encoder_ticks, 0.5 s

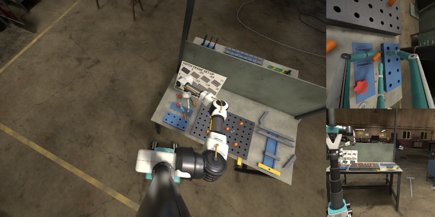R joints 65 21 -91 67 94 -105 -85, 465 -172 905, -62 -15 -77, -57 76 31, 39, tips 0 -26 200, 23 13 199, -22 13 200. Torso joints 540. Base. Camera 33 0 2039, 36 4 -93, 11 -99 0
2790,2291,1013,2810,3120,853,1083,39,0,-26,200,23,13,199,-22,13,200,540,0,0,2048

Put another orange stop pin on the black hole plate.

2768,2219,1002,2691,3097,864,1021,40,0,-26,200,23,13,199,-23,13,200,540,0,0,2048
